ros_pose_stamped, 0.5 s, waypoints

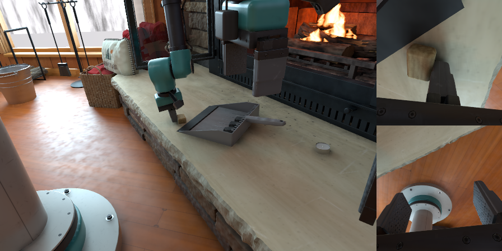R 621 0 575, 0 0 -100, 40 -91 0, 94. L 372 447 273, 11 7 -99, -91 -39 -13, 0. Camera 599 -377 695, -18 86 -48, 98 17 -7
right_pose: {position: {x: 0.6207, y: -0.0003, z: 0.5753}, orientation: {x: -0.978, y: -0.207, z: 0.000, w: 0.000}}
right_gripper: {position: 0.0940}
left_pose: {position: {x: 0.3724, y: 0.4473, z: 0.2727}, orientation: {x: -0.833, y: 0.550, z: -0.026, w: 0.062}}
left_gripper: {position: 0.0000}

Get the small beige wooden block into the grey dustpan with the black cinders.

right_pose: {position: {x: 0.6207, y: -0.0001, z: 0.5755}, orientation: {x: -0.978, y: -0.207, z: 0.000, w: 0.000}}
left_pose: {position: {x: 0.3750, y: 0.4532, z: 0.2887}, orientation: {x: -0.838, y: 0.541, z: -0.029, w: 0.066}}
